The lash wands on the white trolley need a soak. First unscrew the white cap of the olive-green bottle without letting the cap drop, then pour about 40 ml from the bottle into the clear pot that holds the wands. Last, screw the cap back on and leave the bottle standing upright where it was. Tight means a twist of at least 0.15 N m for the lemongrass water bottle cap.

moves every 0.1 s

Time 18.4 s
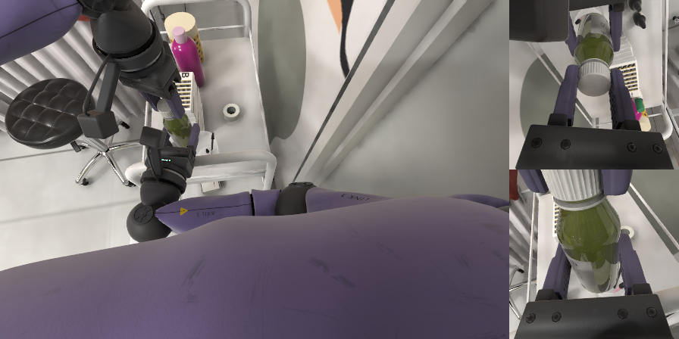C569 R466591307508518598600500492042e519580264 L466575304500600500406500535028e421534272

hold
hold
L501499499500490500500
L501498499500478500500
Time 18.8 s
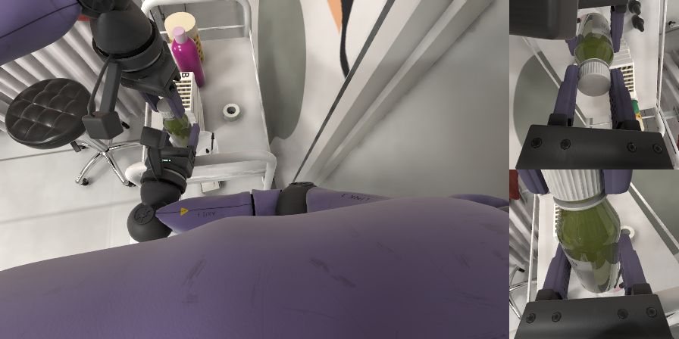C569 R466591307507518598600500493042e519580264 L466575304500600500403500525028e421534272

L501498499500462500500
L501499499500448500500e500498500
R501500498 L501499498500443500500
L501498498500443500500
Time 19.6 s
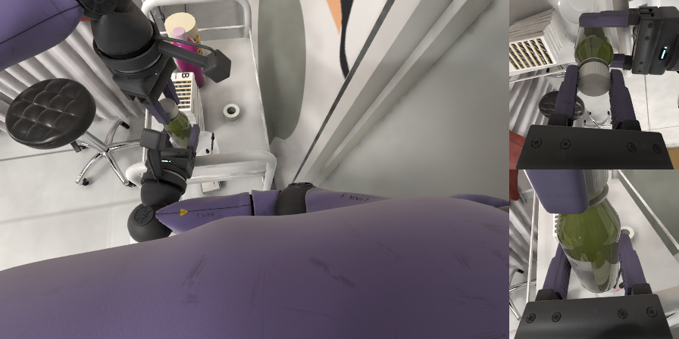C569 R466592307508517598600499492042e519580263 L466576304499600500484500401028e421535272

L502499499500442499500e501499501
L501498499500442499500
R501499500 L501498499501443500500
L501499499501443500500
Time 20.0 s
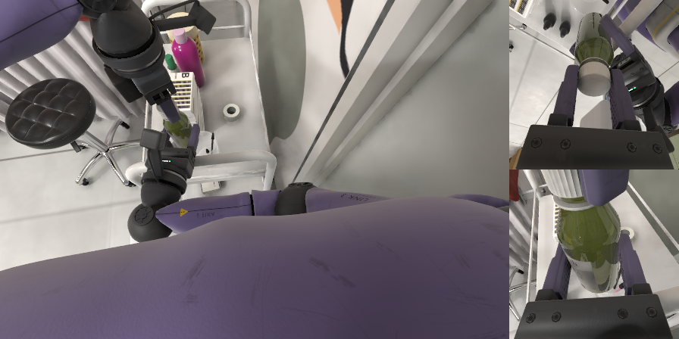C569 R466592307508516598600499492042e519580263 L466575304500600500558500419028e421535272

L502499499500442500500
R501500499 L502499499500442500500
L502499499501443500500
R500500499 L501499499501443500500e500500500
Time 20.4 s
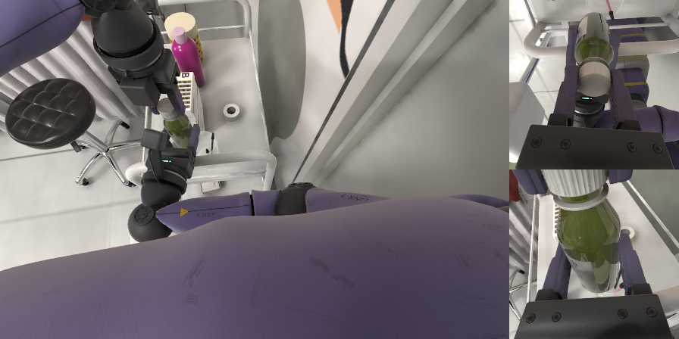C569 R466592307508517598600500492042e519580263 L466575304500600500600500505028e422537272

L501499499501442500500
R501500499 L502499499501442500500
L502499499501443500500
R501500499 L502498500501443500500
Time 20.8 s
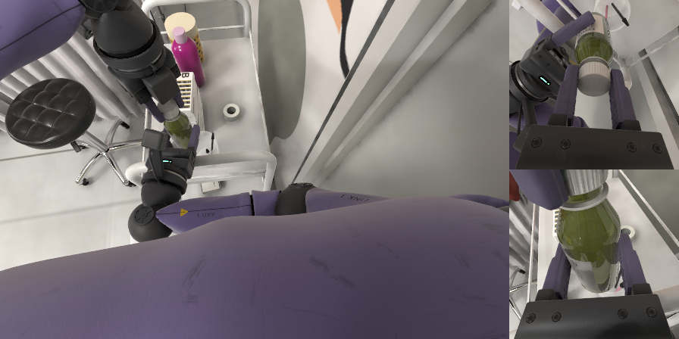C569 R466592307508517598600501492042e519580263 L466575304500600500559500580028e422537272

R501502499 L501498499501442500500e500500500
R502504499 L501499499501446500500
L501498499500467500500
L501499499500489500500
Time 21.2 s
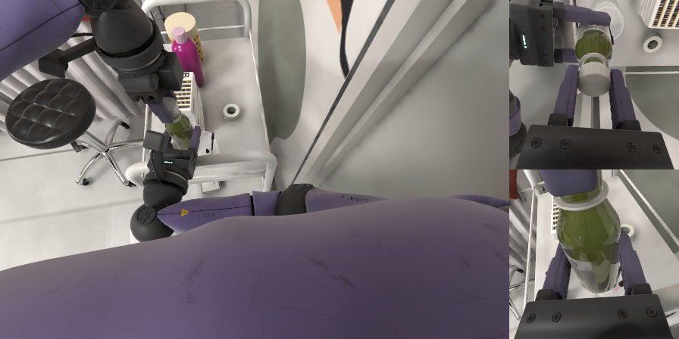C569 R467593308508517598600500492042e519580263 L466575304500600500502500600028e422538272

hold
hold
L501495498
L501490498
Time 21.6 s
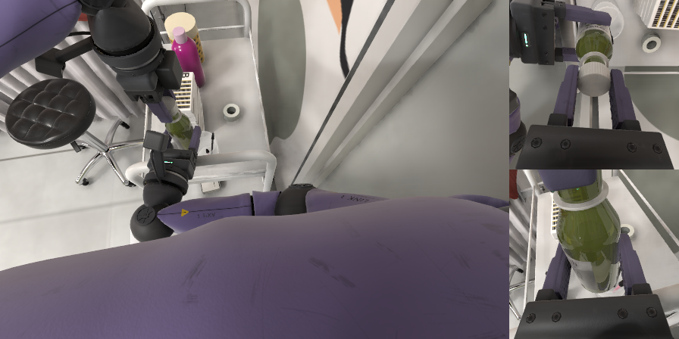C569 R467593307508517598600500492042e519580263 L466574304500600500501500600028e422538272

L502485499e500488502
L502483498e501483503
Re498496509 L502489498e500489501
Re497492516 L501496499
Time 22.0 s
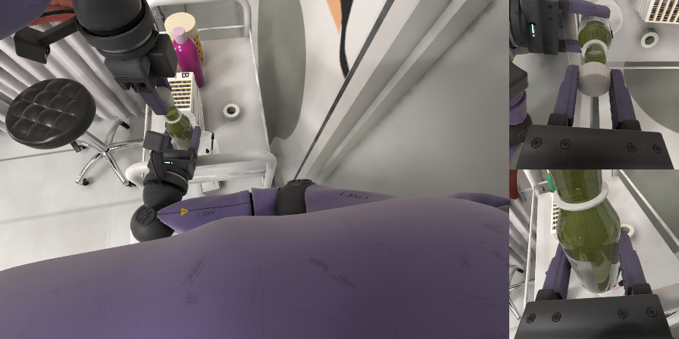C569 R467593307508517598600500492042e519579265 L466569304500600501501499600028e421532273

R501499500e496489518
R499500500498501504500e494489514 L501495499
R495500499495503510500 L501486499e499488500
R493500499493504514500 L501485499e499485500
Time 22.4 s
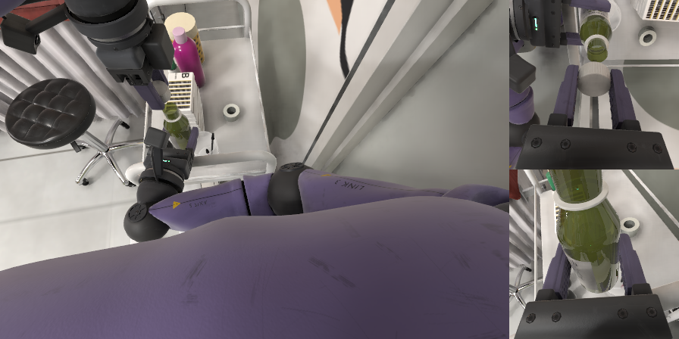C569 R465594307509523597599509489042e516576269 L466565304500600501501499600028e421530273

R493500498492504515500
R493500498492503515500 L501498499
R493501499492503515500
R493502499493504515500e495495501
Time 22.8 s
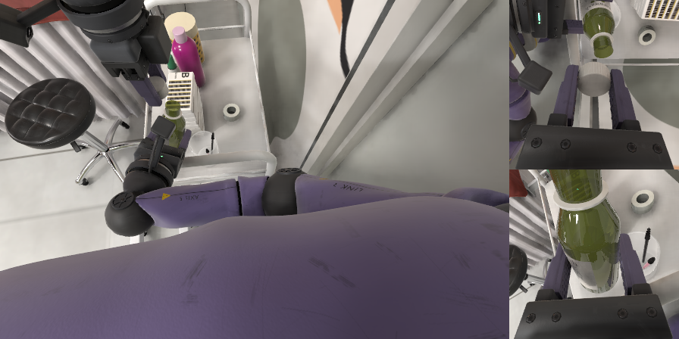C569 R461595307507537593594530481042e514576267 L466564304500600500501500600028e421527273

R492501498493504515500e495493505
R492501498492503515500e496494505
R493501499492503515500e497495505
R493501499492504515500e497496504
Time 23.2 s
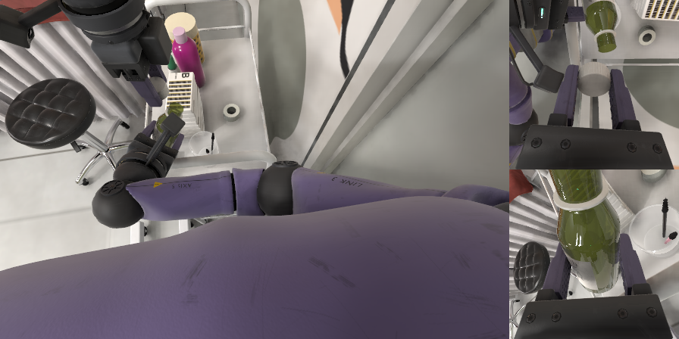C569 R458596307503548588585545473042e512574269 L466564304500600500501500600028e421528273

R493502499492504515500e498497503
R493502499493503515500e499498502
R492502499493503515500e500498502
R493503498492504515500e500499502
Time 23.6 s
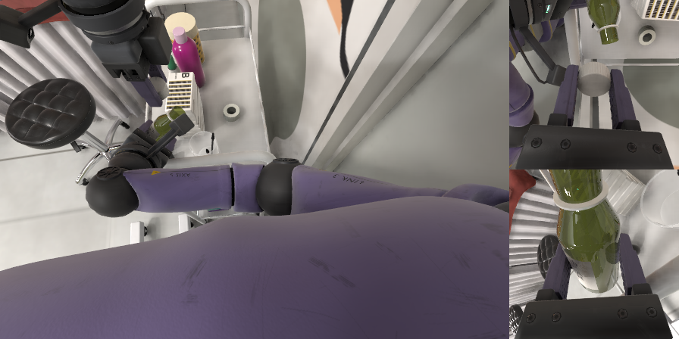C569 R453597307495559581569561460042e512573270 L466564304500600500501500600028e421528273

R493503498492504515500
R495501498494503512500
hold
R501499499
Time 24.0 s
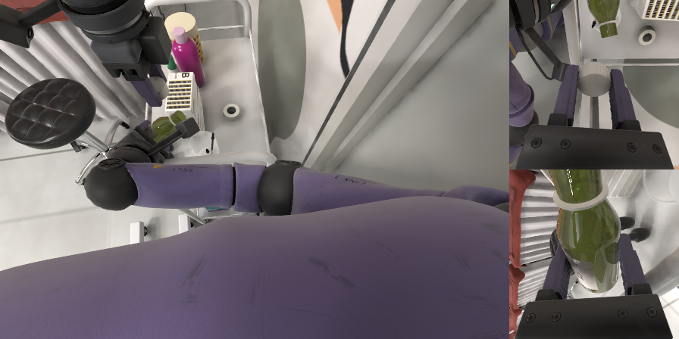C569 R451598307489564576558566453042e512573269 L466564304500600500501500600028e421527273

hold
hold
hold
hold
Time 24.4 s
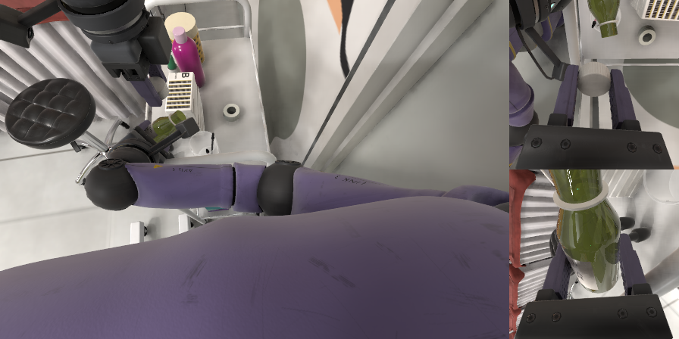C569 R451598307489564576558566453042e512573269 L466564304500600500501500600028e421527273

hold
hold
hold
hold
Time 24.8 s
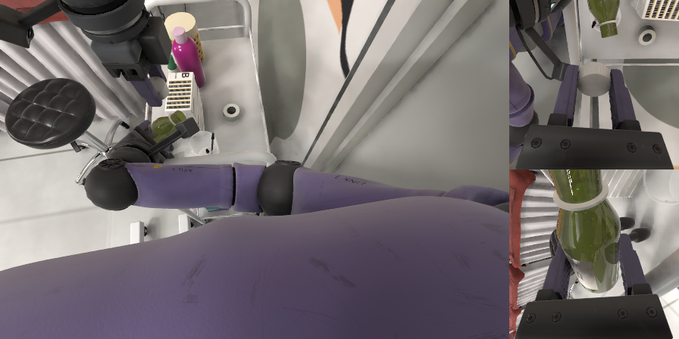C569 R451598307489564576558566453042e512573269 L466564304500600500501500600028e421527273

R501501499498500507500
R500503498495500515500
R497503498494500517500 L502499499
R494502497494500516500
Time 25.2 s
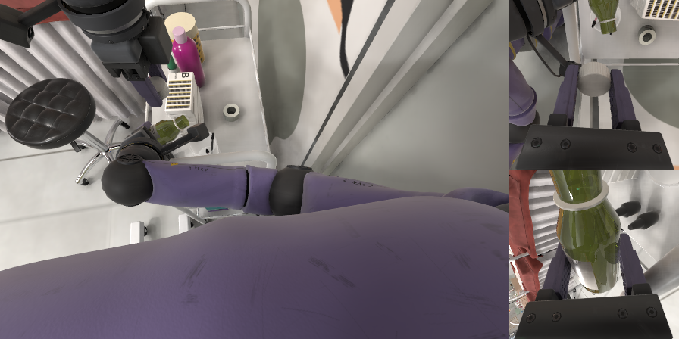C569 R450600306476566572544573448042e516576269 L466564304500600500501500600028e421527273

R494501497496500512500
R496500497498500507500
R498499498499500504500
R499499498499500503500e501498504
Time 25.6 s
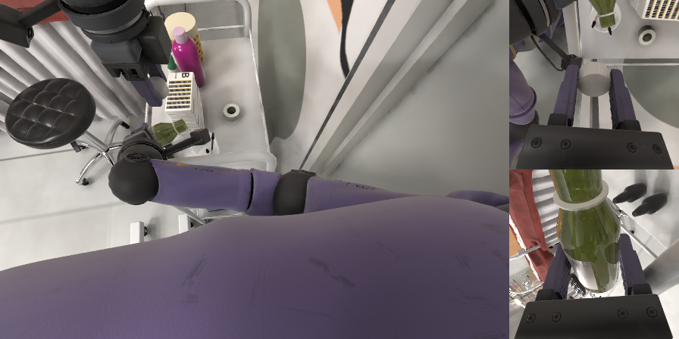C569 R448600306469565569536575445042e517577267 L466564304500600500501500600028e421527273

R501499499499500503500
R501499499499500503500
R501499499499500502500
R501498499499500502500
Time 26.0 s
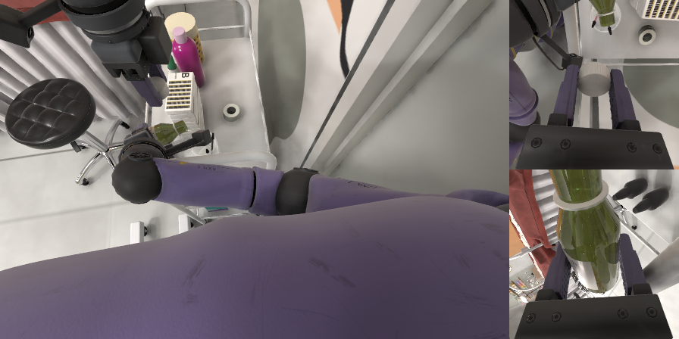C569 R447600305467565568533576444042e518577268 L466564304500600500501500600028e421527273

R501498499500500503500
R502499499500500502500
R502499498499499502500
R501499498499500502500
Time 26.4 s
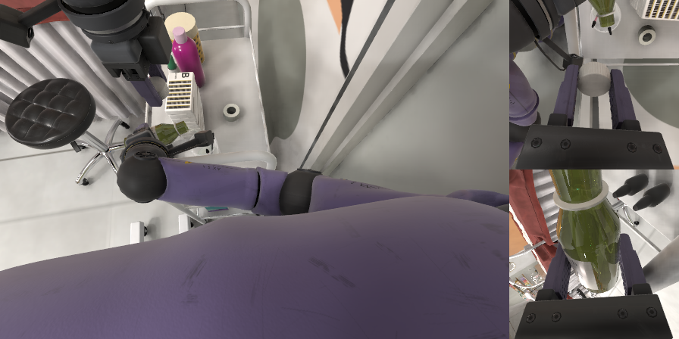C569 R448600305464565567531576443042e520578268 L466564304500600500501500600028e421527273

R501499499500500502500
R501499499500500502500
R501499499499500502500
R501499500499500502500
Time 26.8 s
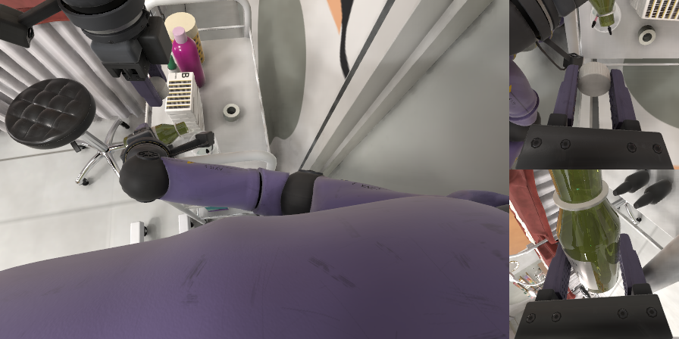C569 R447600305462565566529576442042e520579268 L466564304500600500501500600028e421528273

R501499500499500502500
R502499499500500502500
R502499499500500502500
R503499500
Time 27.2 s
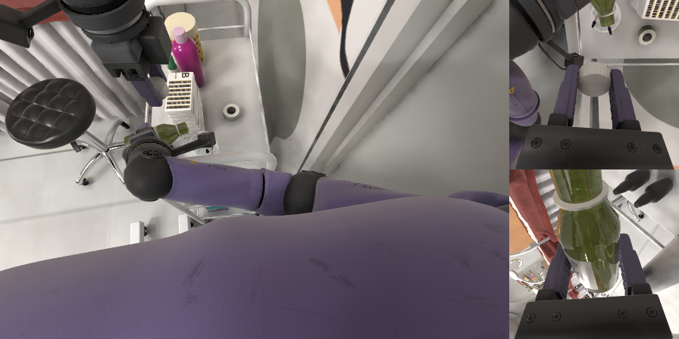C569 R447600305461564566527577442042e521579268 L466564304500600500501500600028e421527273

R505498501502500494500
R507498501505500486500
R507498501507500482500
R506498501507500482500
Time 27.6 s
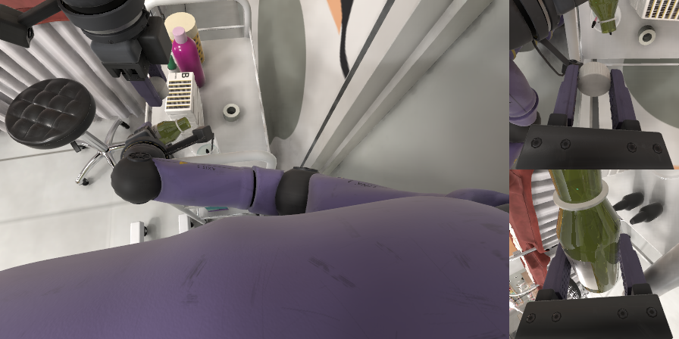C569 R450600306474565571543574448042e518577269 L466564304500600500501500600028e421527273

R505497501505500486500
R504497500504500490500
R503498500502500494500
R502499499
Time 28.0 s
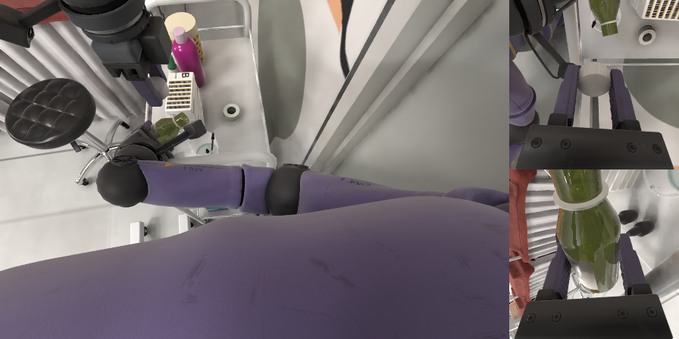C569 R451599307483565574552570451042e515575269 L466564304500600500501500600028e421527273

hold
hold
hold
hold
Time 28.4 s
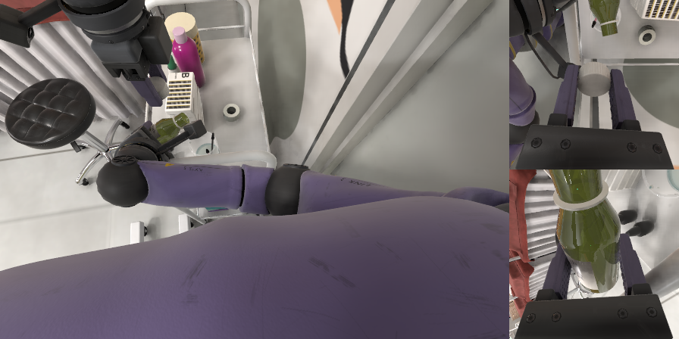C569 R451599307483565574552570451042e515575269 L466564304500600500501500600028e421527273

hold
hold
hold
hold
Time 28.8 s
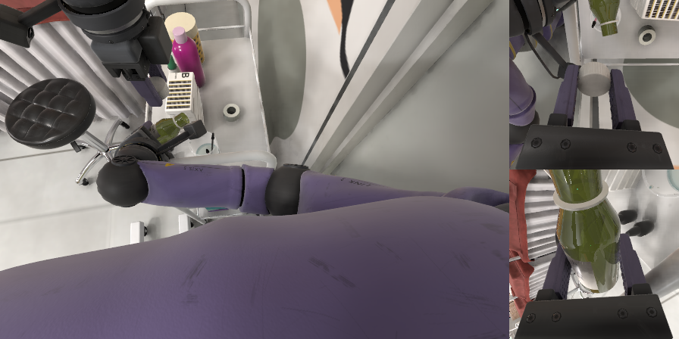C569 R451599307483565574552570451042e515575269 L466564304500600500501500600028e421527273

hold
hold
hold
hold
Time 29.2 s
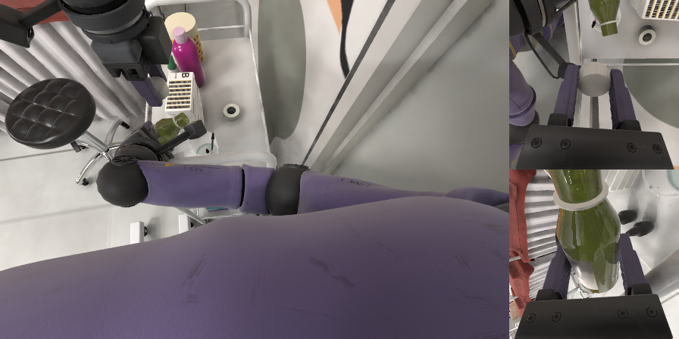C569 R451599307483565574552570451042e515575269 L466564304500600500501500600028e421527273

hold
hold
R505497500504499494500e498496506
R509495500507497488500
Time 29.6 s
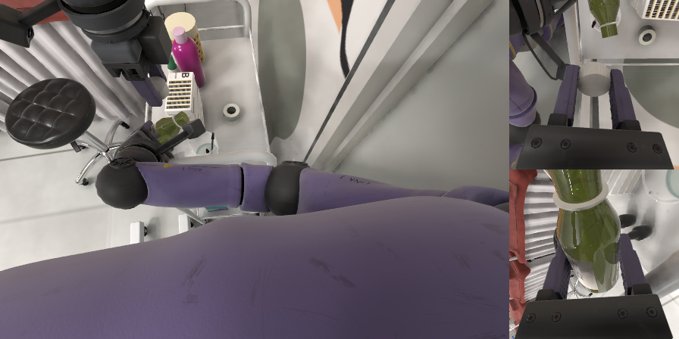C569 R452599307486563577557568455042e515575270 L466564304500600500501500600028e421527273

R511495501508497486500
R510496500508497485500
R510495499508497485500
R510495498507497486500
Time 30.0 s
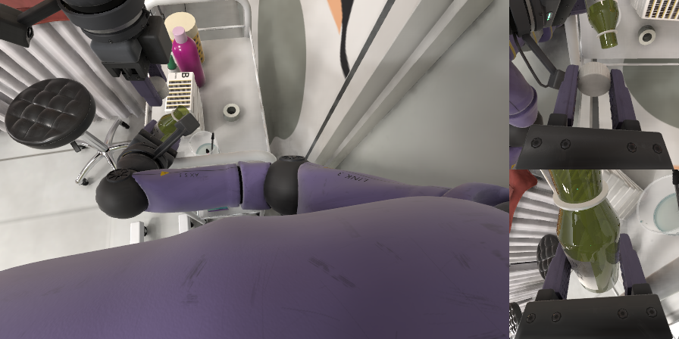C569 R456597307494556582572559464042e514574271 L466564304500600500501500600028e421527273

R509495499507497486500
R508496499508497485500
R508496499508497485500
R509496499507497486500e499495505
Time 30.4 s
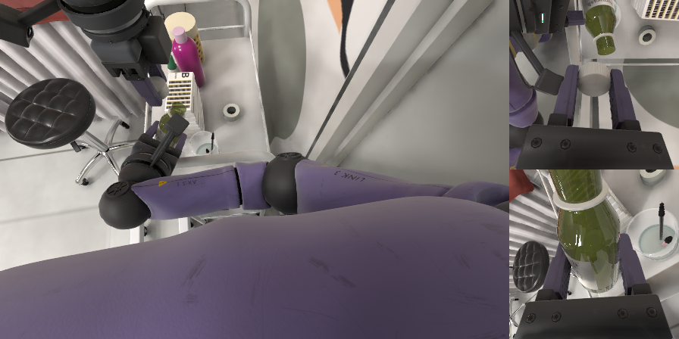C569 R460596307503545589587543476042e514573272 L466564304500600500501500600028e421527273

R510497499508497486500
R509497500508497486500
R508497499507497486500
R508497499507497486500e501503497 L501500499
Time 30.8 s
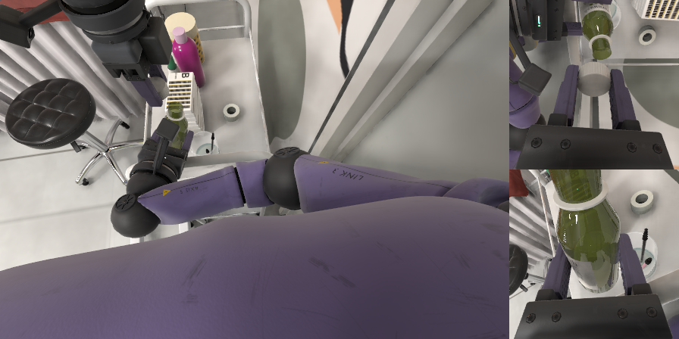C569 R463595307506535594595528483042e514572273 L466564304500600500501500600028e421528273

R508497499508497485500e503506495 L502505499
R509497499508497485500e504505496 L502510499
R509497499508497486500e505505497 L501512499
R508497499507497487500e505505497 L501513498
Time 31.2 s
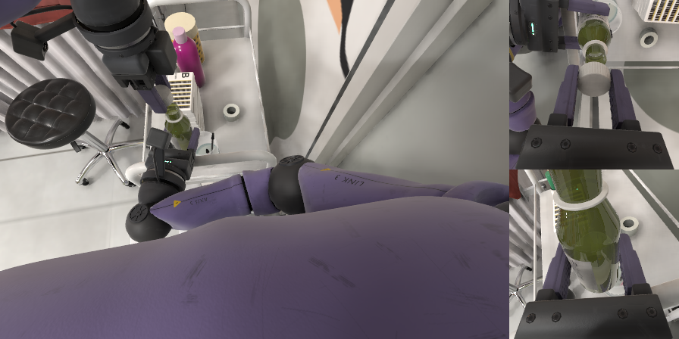C569 R466594307508520598600504491042e516575271 L466569304500600500501500600028e421529273

R505497499504498492500e503502498 L500513498
Re500500499 L500510499
L500505499
hold
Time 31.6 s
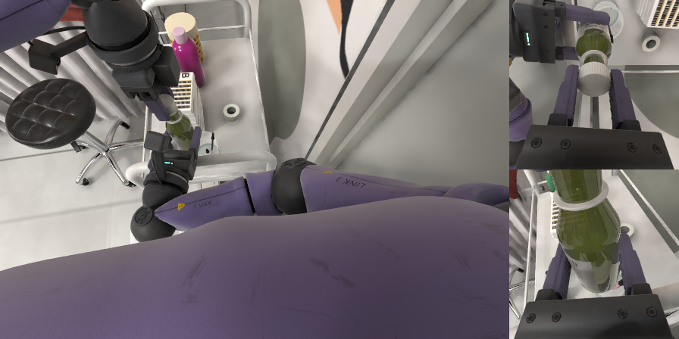C569 R467594307508518598600500492042e517576271 L466573304500600500501500600028e421532272

hold
L503500499
L505501499
L504503499
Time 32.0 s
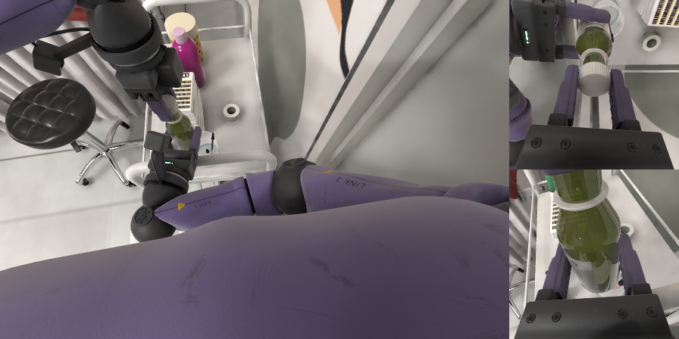C569 R467594307508518598600500492042e517576271 L467574304500600500501500600028e421532272

L503505499
L502507499
R501499499501500500500 L502508499500502500500
L501507499500512500500
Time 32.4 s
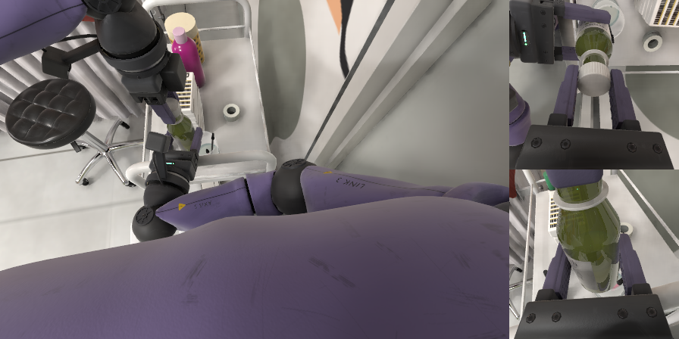C569 R467594307508518598600499492042e517576271 L467575304500600501502499600028e421533273

L501505499500524500500
L501505499500539500500
L501504499500552500500
R500494499e500502497 L501504500500558500500
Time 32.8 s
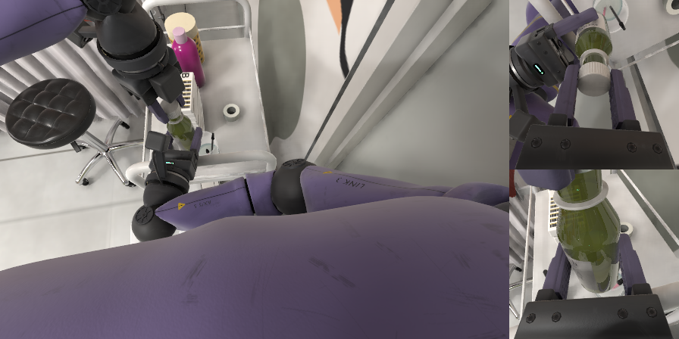C569 R467595308508518598600499492042e517576271 L467576304500600501564500577028e421533273

Re501504496 L501504499499559500500
L501504498499558500500
Re500502497 L502505499500558500500
L502504499500559500500
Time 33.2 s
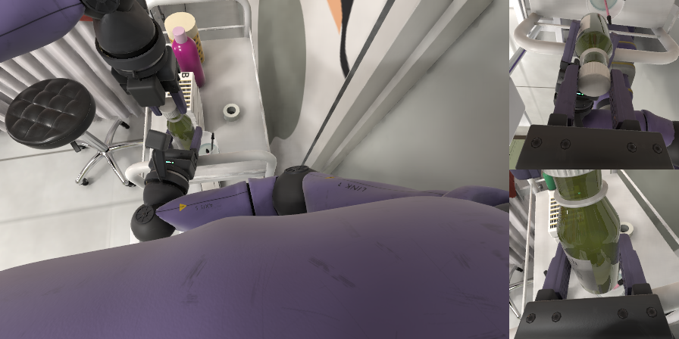C569 R467594308508519598600500492042e518577269 L467575304500600501599500510028e421533272

Re500502496 L502504498499559500500e500499500
R500495498 L501504498499558500500e500498500
L501504498500559501500
Re500502496 L501504499500559501500
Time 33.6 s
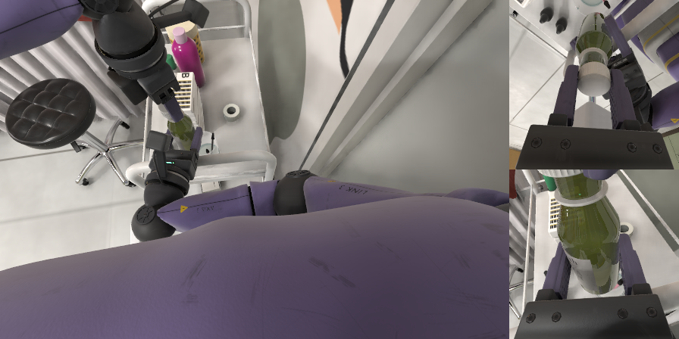C569 R467594307508518598600500492042e518578267 L467575304500600501570501429028e421532272

L502504499499558500500
L502504498499558501500
Re500502497 L501504498500559501500
L501500498500559500500
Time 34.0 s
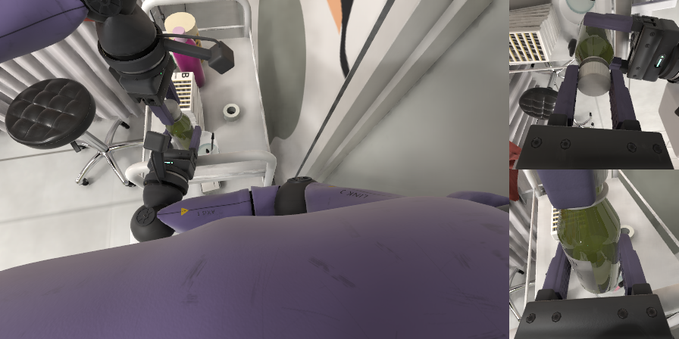C569 R467593307508516598600500492042e519579265 L467576304500600500489500401028e421532272

Re500502496 L502499498501558500500
R501499500 L502499499501557500500
L502499499501558500500e500496500
L502499499501558500500
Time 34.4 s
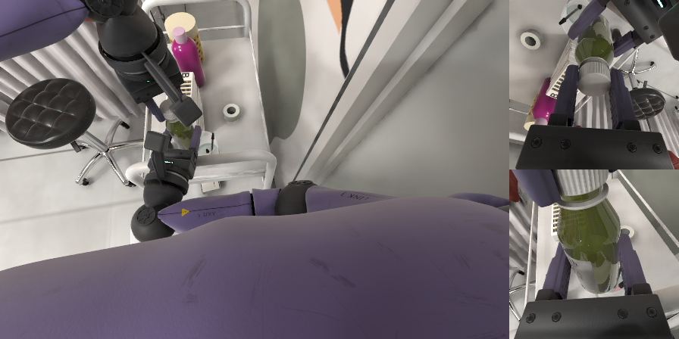C569 R467593308508516598600500492042e519580264 L467577304500600500416500446028e421531273

L502499499500556500500
L502499499500545500500
L502499499501532499500
L502499499501523499500
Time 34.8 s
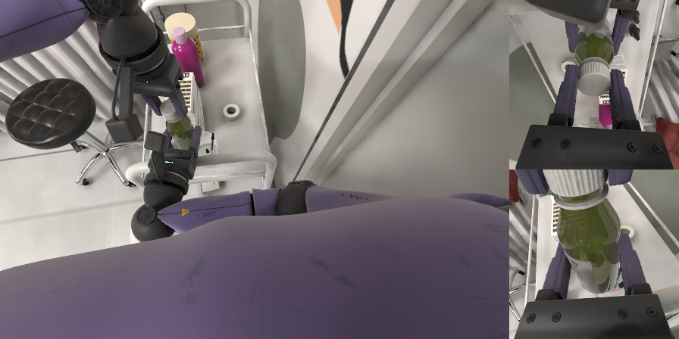C569 R467593308508516598600500492042e519580264 L467577304500600500401500516028e421531273

L502499499501517500500
L502499499501509500500
hold
hold
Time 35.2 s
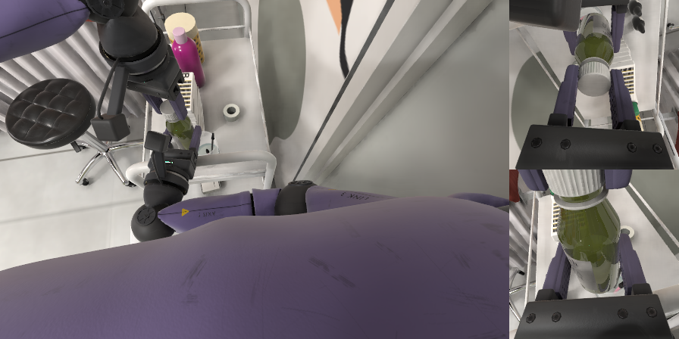C569 R467593308508516598600501492042e519580264 L467577304499600500404500528028e421532273

L502499499501501500500
L502499499501508500500
L503499498501515499500
L502499499501517499500
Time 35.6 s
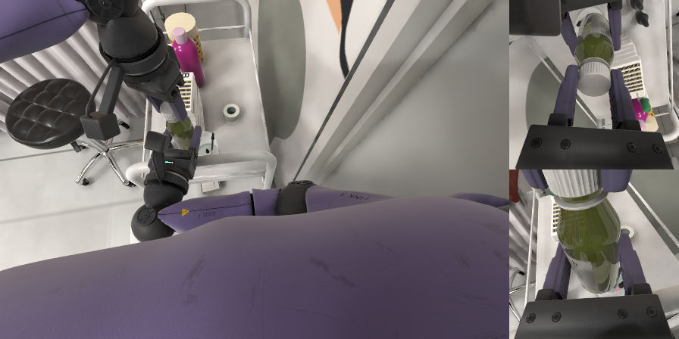C569 R467593308508516598600501492042e519580264 L467577304500600500410500543028e421532272

L502499499500516500500
L502499499500510500500
hold
hold
